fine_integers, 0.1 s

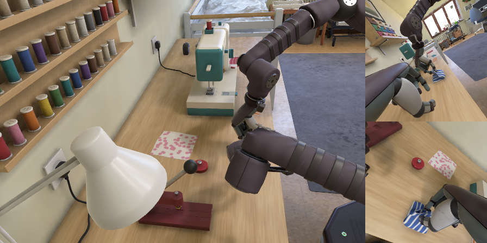R 637 21 48, -37 4 -93, 92 -11 -37, 0, tips 15 38 140, 16 50 143, 7 38 66, -9 36 58, -23 36 52. L 650 197 86, -7 -39 -92, -16 91 -38, 10, tips 15 -23 140, 16 -61 141, 7 -35 80, -9 -32 70, -22 -32 63. Camera 677 841 674, 20 -81 -55, -98 -19 -8
63660,2132,4779,-21201,-18813,3699,0,1520,3766,14032,1561,5045,14332,700,3763,6558,-883,3632,5775,-2331,3582,5191,65011,19688,8551,2182,-29698,5967,1040,1505,-2257,13985,1551,-6098,14093,665,-3495,7972,-878,-3218,6981,-2231,-3180,6294

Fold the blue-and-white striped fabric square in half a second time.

64003,2076,4550,-20726,-18556,4250,0,1650,4974,13621,1748,3477,13644,694,3704,6586,-880,3548,5811,-2320,3516,5201,65007,19689,8551,2183,-29698,5969,1051,1526,-2282,13982,1548,-6096,14095,658,-3503,7924,-876,-3217,6990,-2229,-3180,6302
